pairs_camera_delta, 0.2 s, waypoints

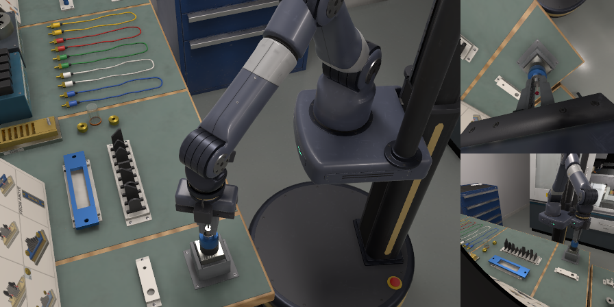R -44 148 1084, 0 66 75, 99 13 -11, 12. Base. Camera 1054, 0 -66 -75

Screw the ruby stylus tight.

position x=+0 y=+0 z=-1 rotation rx=-0.1 ry=+19.7 rz=+22.2 grip=-12
